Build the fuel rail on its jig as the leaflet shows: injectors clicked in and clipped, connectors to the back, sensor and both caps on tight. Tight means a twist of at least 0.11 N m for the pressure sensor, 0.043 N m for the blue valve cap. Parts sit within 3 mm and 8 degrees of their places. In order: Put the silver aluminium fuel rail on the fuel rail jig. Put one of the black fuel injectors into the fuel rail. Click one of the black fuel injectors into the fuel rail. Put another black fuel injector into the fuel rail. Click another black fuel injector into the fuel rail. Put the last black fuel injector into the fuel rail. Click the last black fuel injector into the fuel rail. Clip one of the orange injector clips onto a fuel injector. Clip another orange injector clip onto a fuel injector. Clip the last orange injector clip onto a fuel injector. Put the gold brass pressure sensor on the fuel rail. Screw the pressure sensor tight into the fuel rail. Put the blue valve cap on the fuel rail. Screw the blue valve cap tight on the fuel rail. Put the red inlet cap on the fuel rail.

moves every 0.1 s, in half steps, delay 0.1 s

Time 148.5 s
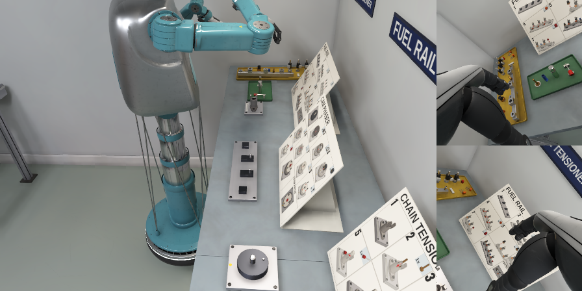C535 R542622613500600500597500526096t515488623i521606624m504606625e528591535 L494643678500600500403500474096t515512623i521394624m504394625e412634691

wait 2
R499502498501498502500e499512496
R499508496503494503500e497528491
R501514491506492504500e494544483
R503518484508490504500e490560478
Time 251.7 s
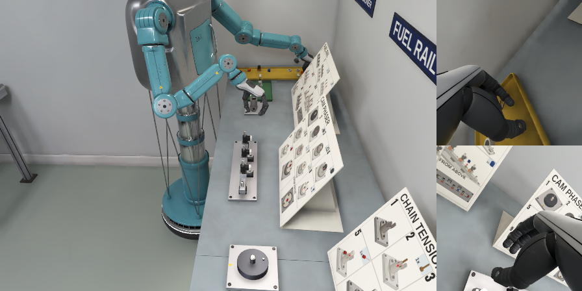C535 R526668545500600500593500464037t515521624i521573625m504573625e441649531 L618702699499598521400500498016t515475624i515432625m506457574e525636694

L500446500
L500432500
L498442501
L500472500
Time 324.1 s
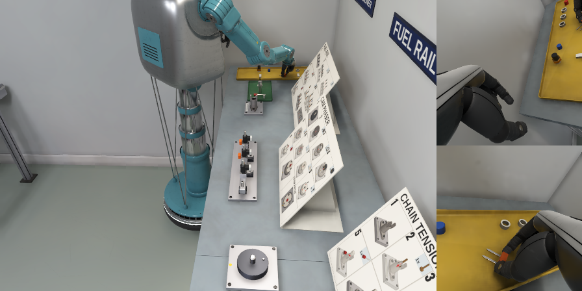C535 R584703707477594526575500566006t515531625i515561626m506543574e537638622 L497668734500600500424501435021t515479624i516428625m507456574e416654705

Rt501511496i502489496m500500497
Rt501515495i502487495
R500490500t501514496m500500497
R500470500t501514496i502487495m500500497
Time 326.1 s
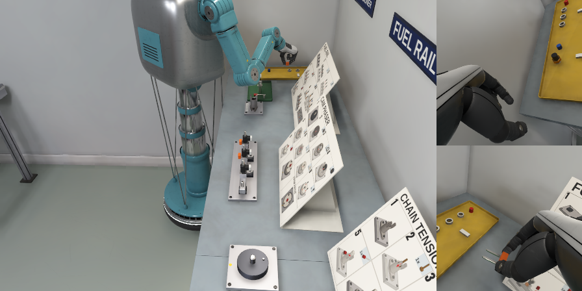C535 R580671668501594535600500497005t515532624i516559626m507545563e519652592 L497668734500600500424501435021t515479624i516428625m507456574e416654705

R497502484498508501500
hold
hold
hold
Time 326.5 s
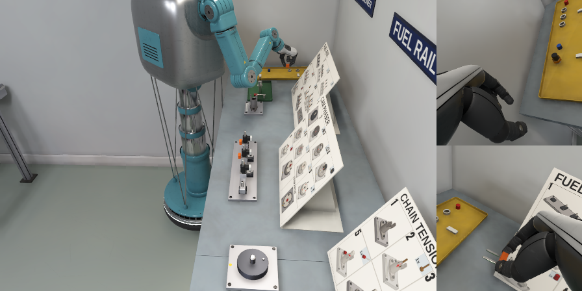C535 R580671665503594535600500492005t515532624i516559626m507545563e518652591 L497668734500600500424501435021t515479624i516428625m507456574e416654705

B500500497
B498499490
B496498479
B494498468
B492497458
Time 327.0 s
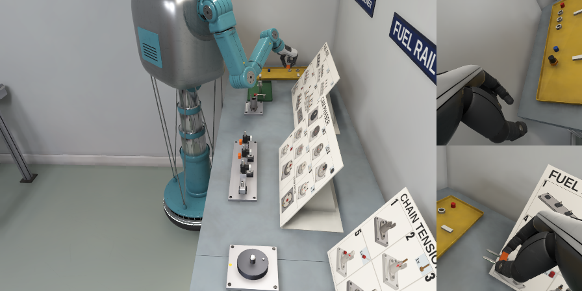C535 R580671659504594534599500488005t515532624i516559626m507545563e515652586 L501668731500600500421501439021t515479624i516428625m507456574e419654706

B491496449
B489496440
B488496433
B487495428
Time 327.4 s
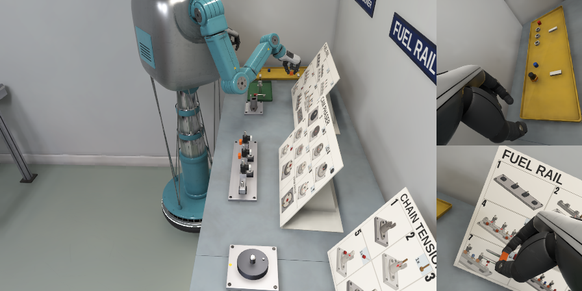C535 R580671633510594533596500472005t515532624i516559626m507545563e502652571 L514668717500600500412500453021t515479624i516428625m507456574e430654706

B486495425
B486495423
B486495422
B486495423
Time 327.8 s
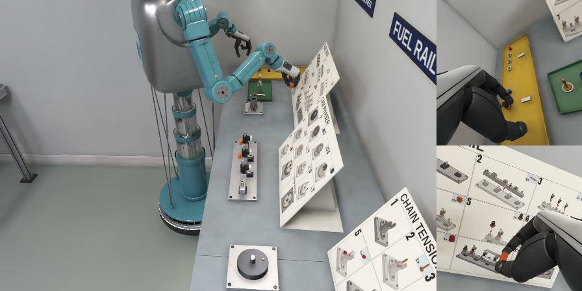C535 R573671602517594531588500453005t515532624i516559626m507545563e487652558 L526668698500600500404500471021t515479624i516428625m507456574e439654704

B486495426
Rt502513496 B487496431
B488496436
B490496443
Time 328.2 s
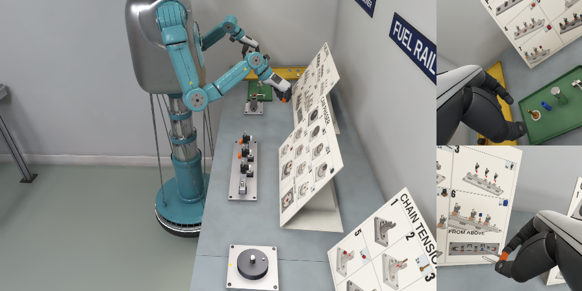C535 R556671566524594526574500433005t515532624i516559626m507545563e460652544 L534668671500600500400500496021t515479624i516428625m507456574e454654698

B492497452
B493497461
B495498471
B497499482
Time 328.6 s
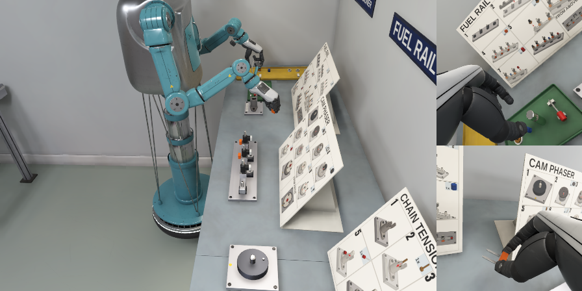C535 R544671548527594522564500423005t515532624i516559626m507545563e447652541 L537668655501600500401500510021t515479624i516428625m507456574e460654694

hold
hold
hold
hold
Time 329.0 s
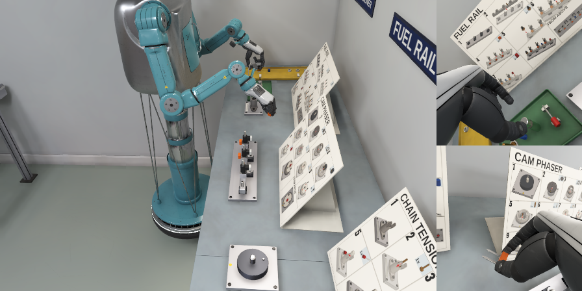C535 R542671546527594521562500422005t515532624i516559626m507545563e445652541 L537668653501600500401501512021t515479624i516428625m507456574e460654694

hold
R475498464500512500500
R449496427500524500500
R433496407500528500500
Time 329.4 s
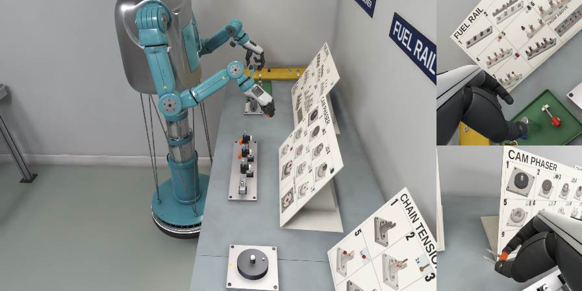C535 R537671539529594519555500417005t515532624i516559626m507545563e441652539 L537668654501600500401501512021t515479624i516428625m507456574e460654694

R432496405500528500500
R432498405500530500500e443492476
R433500407500530500500e446490479
R433500407500530500500e448490485
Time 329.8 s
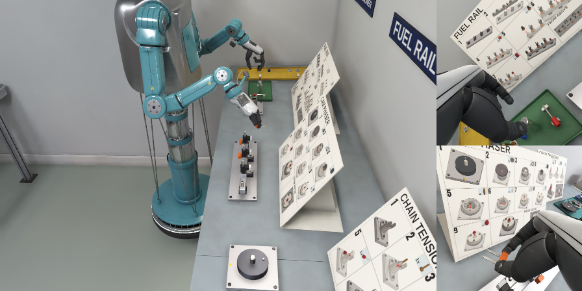C535 R523670519533594513537500407005t515532624i516559626m507545563e429651534 L537668653501600500401501512021t515479624i516428625m507456574e460654694

R435500406498530501500e454488489
R435500406498530501500e458488489
R435502406500530500500e461490491
R433502407500530500500e466490493
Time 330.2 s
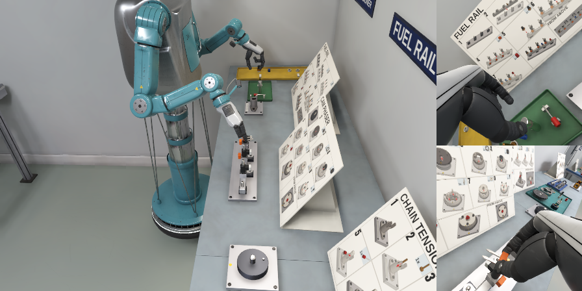C535 R509670499535593506516500401005t515532624i516559626m507545563e419649532 L537668653501600500401501512021t515479624i516428625m507456574e460654694

R436506410498530501500e471490496
R446524426498528501500e480496503
R459544445500526500500e488502513
R475566466500520500500
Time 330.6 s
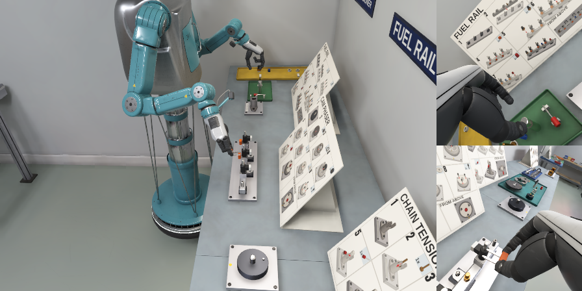C535 R498675483536593499496500400005t515532624i516559626m507545563e414648532 L537668653501600500401501512021t515479624i516428625m507456574e460654694

R490576484498514501500
R497566497498508501500
R500544500500506500500
R500522500500502500500
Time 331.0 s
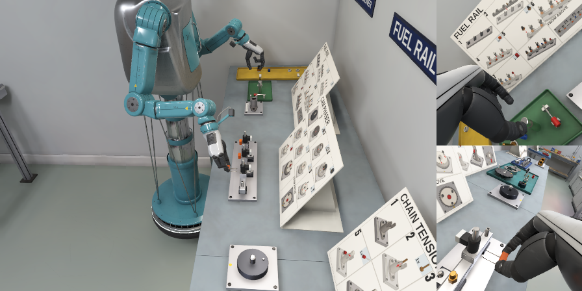C535 R496687480535593496489500401005t515532624i516559626m507545563e415649537 L537668653501600500401501512021t515479624i516428625m507456574e460654694

hold
hold
hold
R505500502496500499500
R510500505493502498500
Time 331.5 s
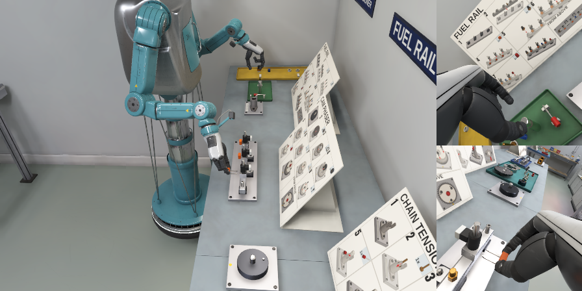C535 R497689480535593496489500401005t515532624i516559626m507545563e415650538 L537668653501600500401501512021t515479624i516428625m507456574e460654694

R512500504
R511500500498500501500
R508502497
R504504499
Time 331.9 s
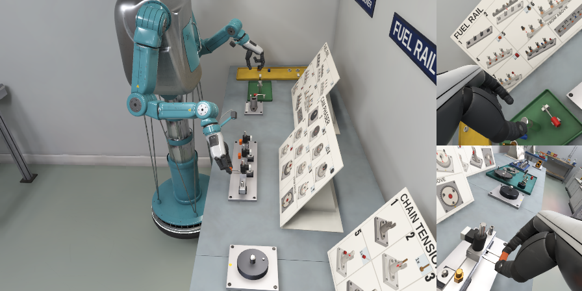C535 R499689481536593493488497401005t515532624i516559626m507545563e417651539 L537668653501600500401501512021t515479624i516428625m507456574e460654694

R502504499
R503504501
R503504501
R502504499
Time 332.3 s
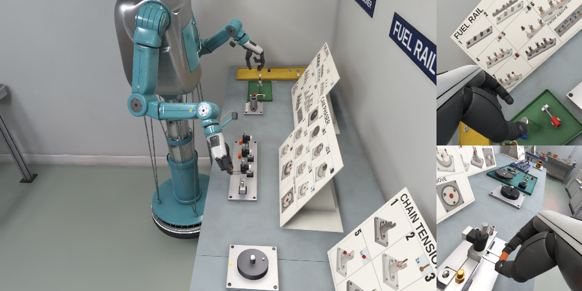C535 R499690481535593493488497401005t516532624i516559626m507545563e418651539 L537668653501600500401501512021t515479624i516428625m507456574e460654694

R502500499
R502494499
R502494499
R502498499
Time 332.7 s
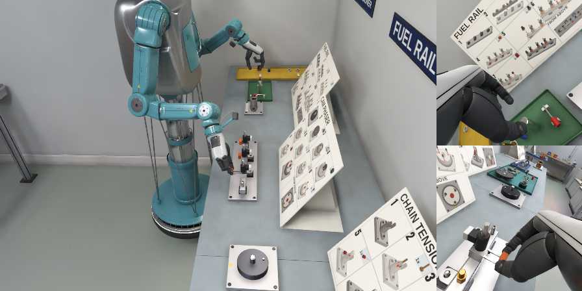C535 R500689481536593493488497401005t516532624i516559626m507545563e418651539 L537668653501600500401501512021t515479624i516428625m507456574e460654694

hold
hold
R508500499e506498492
R515500499
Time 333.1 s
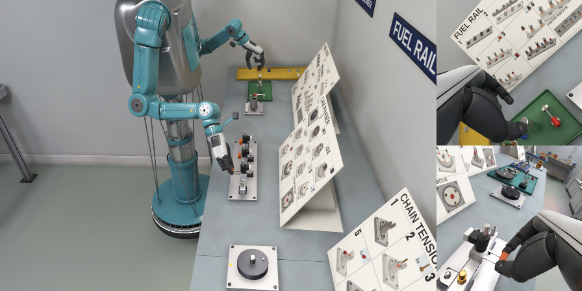C535 R500689481535593493488497401005t516532624i516559626m507545563e419651538 L537668653501600500401501512021t515479624i516428625m507456574e460654694

R518500498
R518500498
R516500498
R513500500
